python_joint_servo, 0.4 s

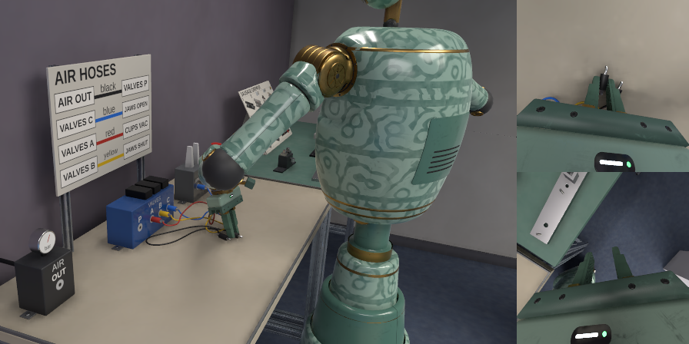R joints -20 66 5 128 71 -94 71, 337 -428 149, 30 -16 -94, -17 -98 11, 34. L joints 7 51 -36 108 93 -108 -88, 256 297 15, -28 -12 -95, -38 93 0, 14. Torso joints 433. Base. Camera -710 1078 625, 71 -63 -32, -65 -76 6
right.servo_j([-0.349, 1.157, 0.079, 2.230, 1.240, -1.636, 1.246])
right.gripper.move(0.034)
left.servo_j([0.130, 0.892, -0.626, 1.884, 1.620, -1.878, -1.542])
left.gripper.move(0.014)
torso.move(0.433)
base.move(0.000, 0.000, 0.000)

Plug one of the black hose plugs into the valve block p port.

right.servo_j([-0.351, 1.157, 0.081, 2.231, 1.239, -1.635, 1.246])
left.servo_j([0.141, 0.917, -0.627, 1.921, 1.650, -1.893, -1.512])
left.gripper.move(0.000)
